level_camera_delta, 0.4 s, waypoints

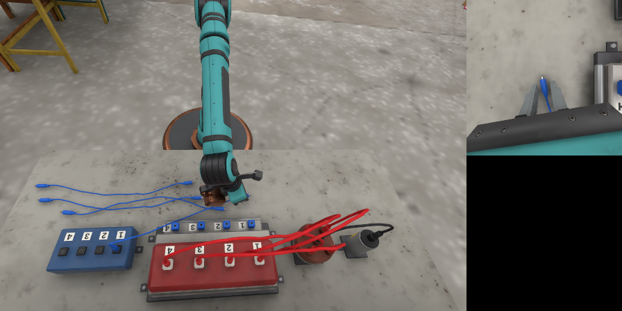R 90 694 340, 41 91 12, 28 0 -96, 24. Base. Camera 720, 6 81 59, 100 -8 0

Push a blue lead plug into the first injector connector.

R502511502500500500500 B500500500
